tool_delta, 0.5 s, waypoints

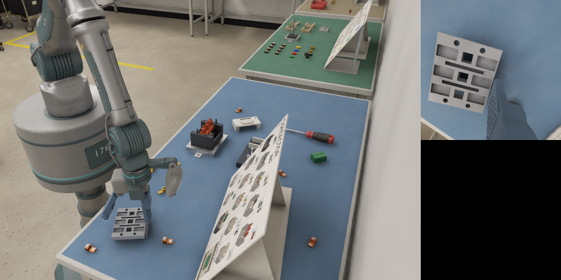R -187 674 621, 1 100 -1, 100 -1 4, 90. Base. Camera 732, -1 57 82, 100 2 0

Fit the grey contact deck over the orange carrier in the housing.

R503502533501500500500 B500500500
